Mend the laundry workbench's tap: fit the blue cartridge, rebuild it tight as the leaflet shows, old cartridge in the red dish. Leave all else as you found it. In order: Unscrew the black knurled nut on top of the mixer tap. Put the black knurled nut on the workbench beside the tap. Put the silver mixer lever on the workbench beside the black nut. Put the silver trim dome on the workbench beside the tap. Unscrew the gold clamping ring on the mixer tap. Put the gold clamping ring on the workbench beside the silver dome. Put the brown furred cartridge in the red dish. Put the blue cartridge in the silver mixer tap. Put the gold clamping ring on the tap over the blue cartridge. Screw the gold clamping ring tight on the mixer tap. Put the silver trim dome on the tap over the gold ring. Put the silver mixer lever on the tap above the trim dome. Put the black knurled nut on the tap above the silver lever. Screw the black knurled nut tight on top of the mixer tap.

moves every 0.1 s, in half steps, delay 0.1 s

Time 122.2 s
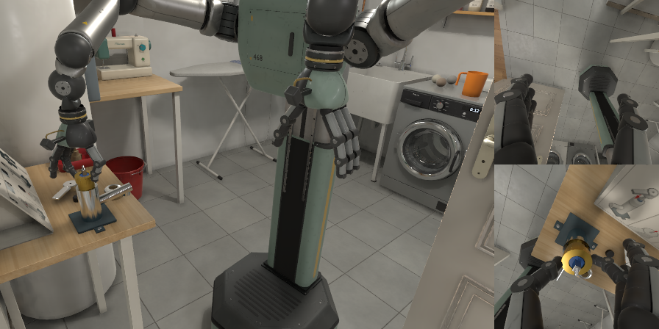C526 R398613442501600500404501528040t500471645i523577645m500528646r477578645e411507509 L530565386500600500427500569126t500576645i523426647m500426647r477426647e602479397

R502506504
R500504504
hold
hold
R500500504500528500500
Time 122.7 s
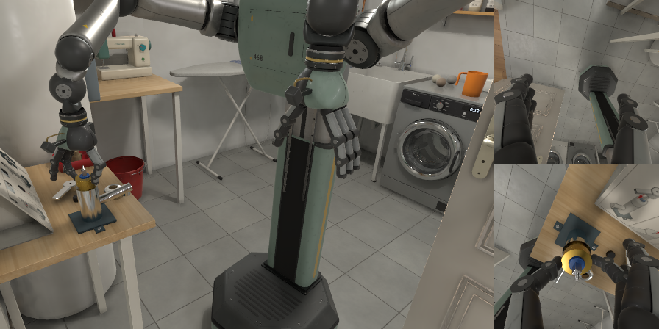C526 R399614442501600500404501528040t500470645i523577645m500528646r477578645e411508509 L530565386500600500427500569126t500576645i523426647m500426647r477426647e602479397

R500500502500558500500
R500500504500580500500e498516498
R500500504500594500500
R500500504500604500500
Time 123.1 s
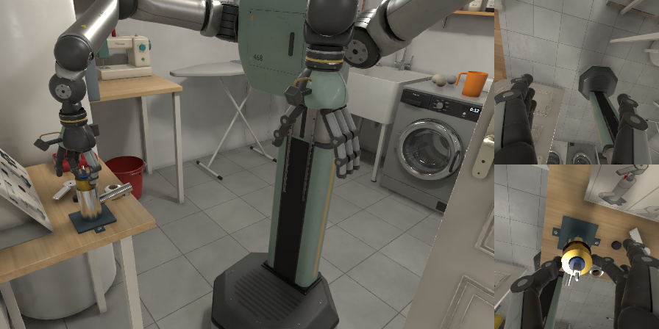C526 R399614442501600500435501576040t500470645i523577645m500528646r477578645e410511510 L530565386500600500427500569126t500576645i523426647m500426647r477426647e602479397

R498500504500604500500
R498500504500604500500
R500500504500604500500
R500500504500606500500e500508498
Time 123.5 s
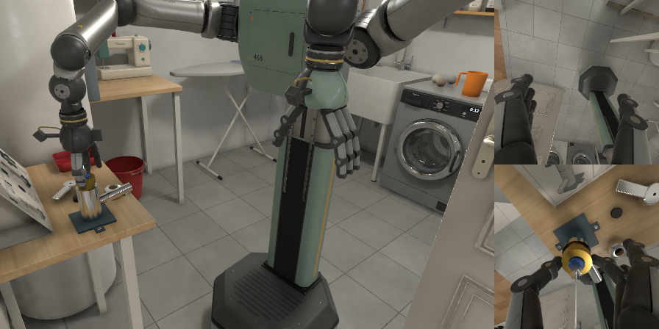C526 R398614442500600500498500600040t500470645i523577645m500528646r477578645e409517511 L530565385500600500427500569126t500576645i523426647m500426647r477426647e602479397

R500500504500604500500
R500500504500604500500e502502494
R500500504500606500500
R500500504500602500500e502496496
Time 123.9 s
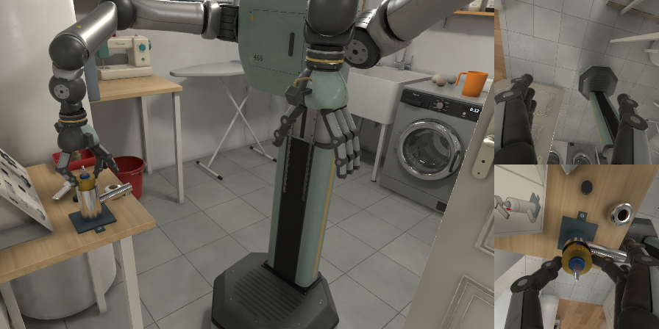C526 R398614442500600500570500571040t500471645i523577645m500528646r477578645e409517511 L530564385500600500427500569126t500576645i523426647m500426647r477426647e602478397

R500500504500604500500
R500498504500604500500e502496496
R500500504500604500500
R500500504500606500500e502502494
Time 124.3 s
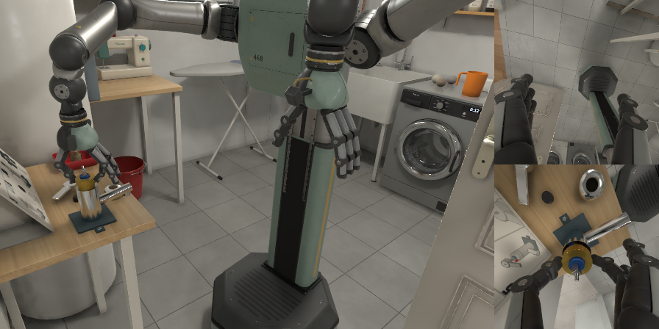C526 R398614442500600500600500500040t500471645i523577645m500528646r477578645e409517511 L530565385500600500427500569126t500576645i523426647m500426647r477426647e602479397

R500500504500604500500e502502494
R500500504500602500500e502496496
R500500504500604500500
R500500502500604500500t500517495m500474491e502502494
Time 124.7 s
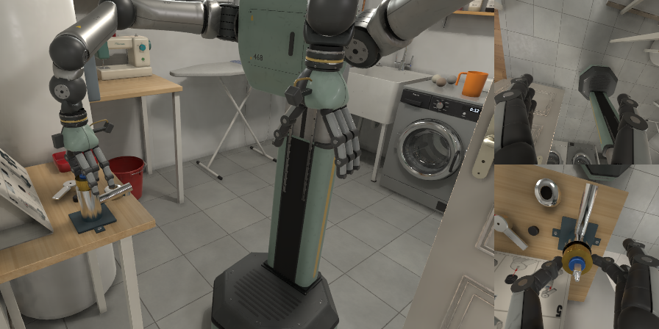C526 R398614442500600500569500428040t500471645i523577645m500529647r477578645e409517512 L530565385500600500427500569126t500576645i523426647m500426647r477426647e602479397

R500500504500602500500e505492492
R500500504500604500500e502496496
R500500504500604500500e502504494
R500500502500604500500e502502494
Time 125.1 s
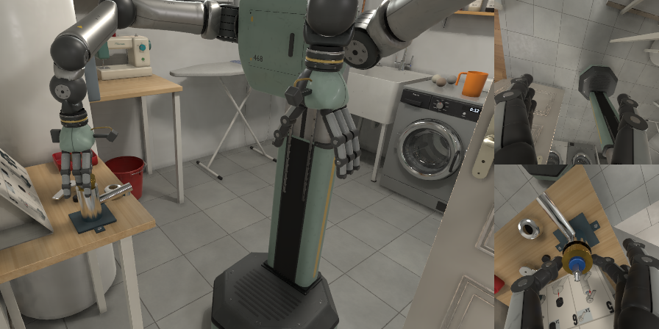C526 R398614442500600500488500401040t500471645i523577645m500529646r477578645e409516511 L530565385500600500427500569126t500576645i523426647m500426647r477426647e602479397

R500500502500604500500e502502494
R500498504500602500500e502506494
R500500502500596500500
R500500502500562500500
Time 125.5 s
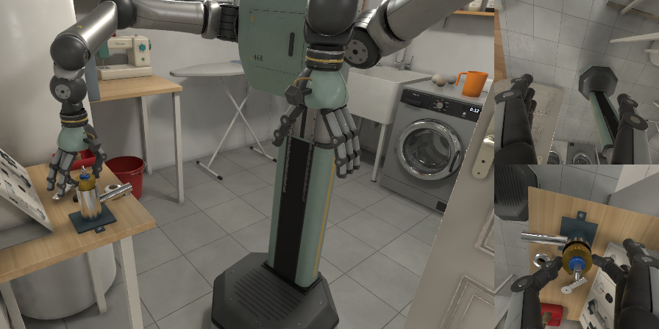C526 R399614442500600500427500431040t500471645i523577645m500529646r477578645e408518511 L530565385500600500427500569126t500576645i523426647m500426647r477426647e602479397

hold
Rm500473491
R500498504500500500500
hold
R500500504t500513497m500479494
R500500504500496500500t500505499m500493499
